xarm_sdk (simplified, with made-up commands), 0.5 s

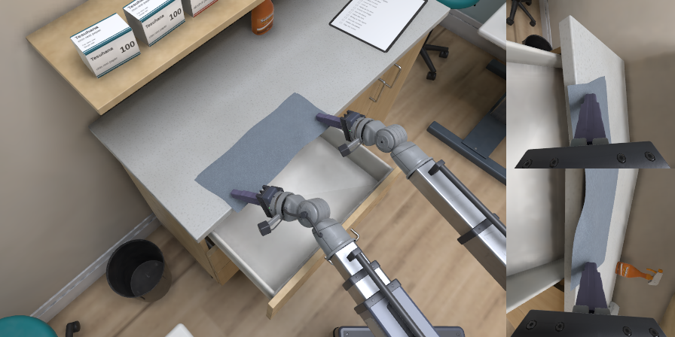R 792 361 917, 62 61 -50, 35 35 87, 0. L 545 606 918, 41 77 -49, 35 36 86, 0. Camera 130 550 1865, 46 1 -89, 0 -100 -1
right.set_servo_cartesian([791.9, 361.4, 917.3, 119.7, 0.2, 135.0])
right.set_gripper_position(0)
left.set_servo_cartesian([545.2, 606.2, 918.2, 119.7, -7.2, 147.9])
left.set_gripper_position(0)

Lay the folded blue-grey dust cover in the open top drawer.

right.set_servo_cartesian([773.0, 331.7, 937.2, 113.7, 0.1, 135.2])
right.set_gripper_position(425)
left.set_servo_cartesian([519.9, 584.0, 938.1, 114.1, -5.6, 148.7])
left.set_gripper_position(425)
